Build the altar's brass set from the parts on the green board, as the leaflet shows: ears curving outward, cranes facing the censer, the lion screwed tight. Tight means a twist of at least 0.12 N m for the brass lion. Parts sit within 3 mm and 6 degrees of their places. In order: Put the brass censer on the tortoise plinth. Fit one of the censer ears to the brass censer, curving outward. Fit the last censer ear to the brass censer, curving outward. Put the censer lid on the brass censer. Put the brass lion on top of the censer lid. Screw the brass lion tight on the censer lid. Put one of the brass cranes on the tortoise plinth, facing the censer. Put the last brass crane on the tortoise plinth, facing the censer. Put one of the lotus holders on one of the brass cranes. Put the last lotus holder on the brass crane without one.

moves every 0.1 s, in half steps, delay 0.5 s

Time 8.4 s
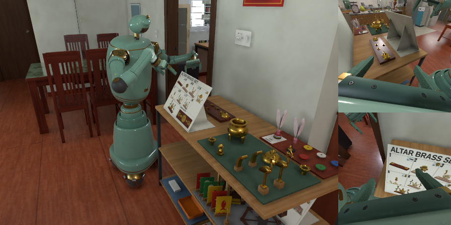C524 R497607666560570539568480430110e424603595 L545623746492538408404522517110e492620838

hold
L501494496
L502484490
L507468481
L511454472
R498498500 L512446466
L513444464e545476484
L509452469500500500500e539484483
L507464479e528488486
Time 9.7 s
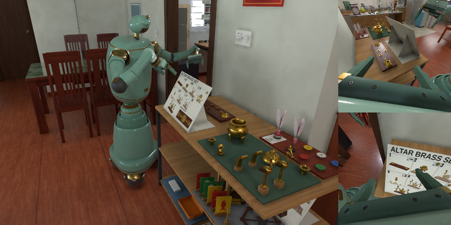C524 R497607666560570539568480430110e424602595 L548609737492539408404522518110e502613835

L500498500
hold
R500494502e499490498 L498494500e499488506
R498484501e494474499 L498482501e498458516
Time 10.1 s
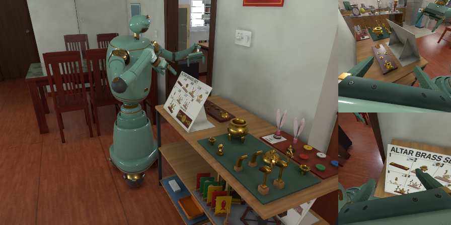C524 R497607666560570539568480430110e424602595 L548606735492539408404522518110e506611833

R496470501e489462502 L498470501e495434519
R496458501e489452503 L498456501e494426515
R498448501e491448504 L498448501e496428509
R500444500499500498500e493446504 L498444501e496434507
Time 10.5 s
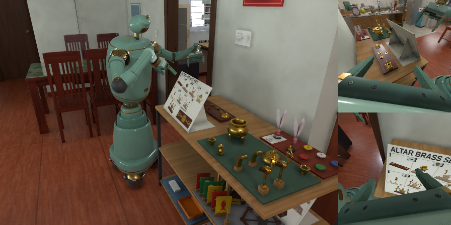C524 R497606666560570539568480430110e424602595 L549605735492539408404522518110e506610834

R500450500e493450504 L500450502e497444503
R498458500500500500500e491456504 L500458502e496454501
R498460500e490458506 L500460500e496456501
R500460500e490458506 L500460500e496456499
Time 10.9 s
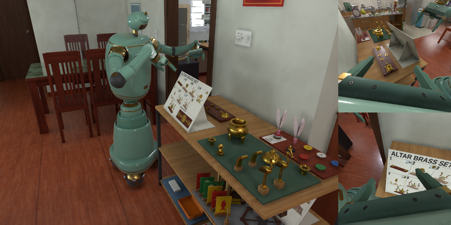C524 R497599667560570539568480430110e423595595 L548598735492539408404522518110e506599836

R500458500e492456506 L500458500e496454499
R500458502e493454504 L500456500e496454499
R500460500e493456504 L500458500e496456501
R500460500e493458504 L500460500e496458501
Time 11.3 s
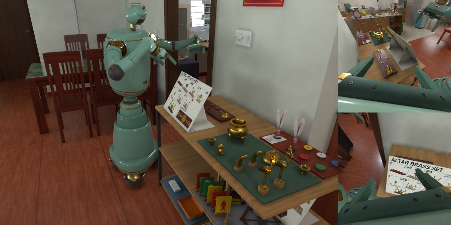C524 R497589667561569539568479430110e421584596 L548587735492539408404522518110e505587837

R498462500e493458504 L500464500e496458499
R500466500e491460504 L500468500e496458501
R500478500e491468504 L500480500e496466501
R500492500 Le498482500
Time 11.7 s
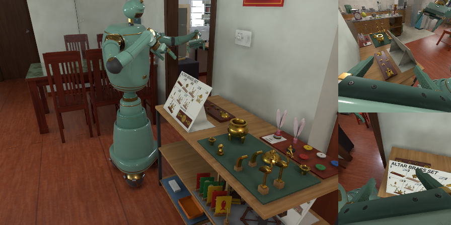C524 R497580667561569539568480430110e419574598 L548578735492539408404522518110e505577837

hold
R500500498501500502500
L500496500
R498496501500500500500
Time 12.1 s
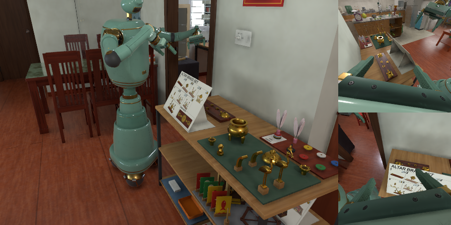C524 R497572667561569539568480430110e417563599 L548571735492539408404522518110e504565836

hold
R500498500 B500494500
B501485500
B502477500
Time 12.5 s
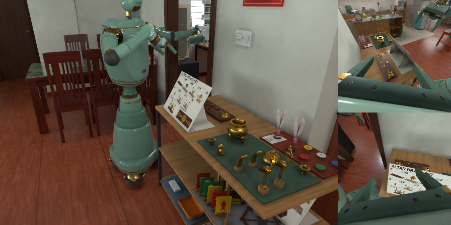C524 R497572666560570539568481430110e417563599 L549571735492539408404522518110e504565836

B503468500
B504460500
B504453500
B504447500
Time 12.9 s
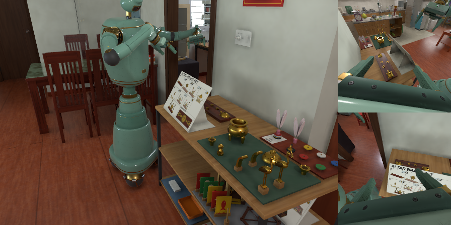C524 R496572664560570539568480430110e416563596 L548571733492539408404522518110e503565834

B504443500
B505441500
B505440501
B505441501
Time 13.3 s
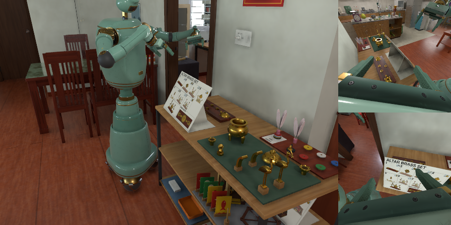C524 R491572648560570539568480430110e410563580 L542571717492539408404522518110e497565818

B505444500
B504448500
B504453500
B503459500
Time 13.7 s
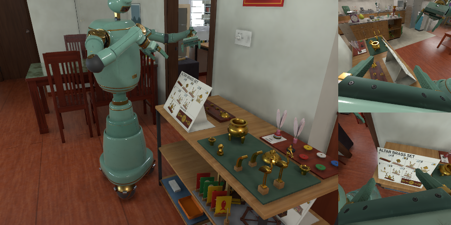C524 R481572624560570539568481430110e401563556 L533571693492539408404522518110e488565794

B502467500
B502477500
B502486500
hold
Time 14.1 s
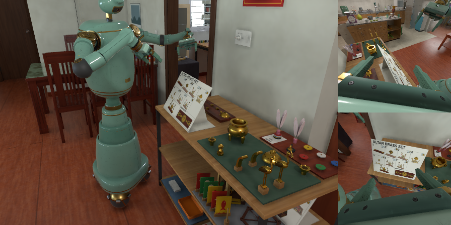C524 R474572604560570539568481430110e395563539 L525571673492539408404522518110e482565777

B502498499
B506496498
B510493497
B513490496
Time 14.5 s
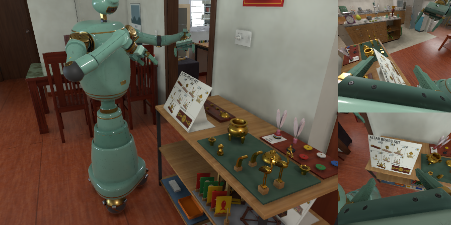C524 R469572592560569539568481430110e389563525 L521571661492540408404522518110e476565762

B516487495
B519485494
B522483494
B525481493
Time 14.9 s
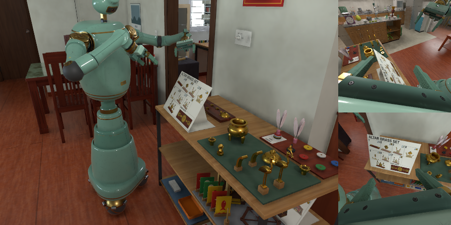C524 R471572589560570539568480429110e390563522 L522571658492539408404522518110e478565759

B526479492
B527478492
B529477491
B530476491
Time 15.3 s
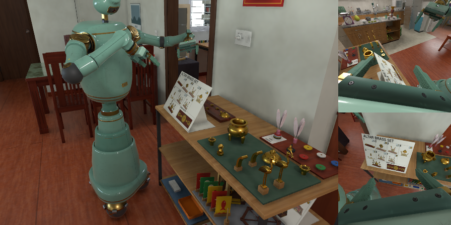C524 R473572580561570538567480428110e392563515 L526571648490539409405522520110e482565751

B530476491
B529477491
B528478492
B527479492
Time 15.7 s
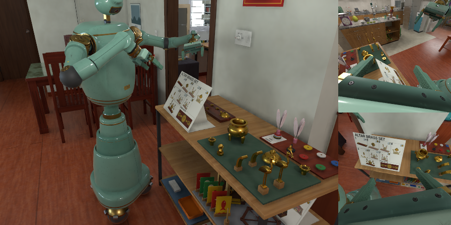C524 R479572563562570536565480427110e395563499 L533571629488539409405522522110e493565732

B525480492
B522482493
B520484494
B517486495
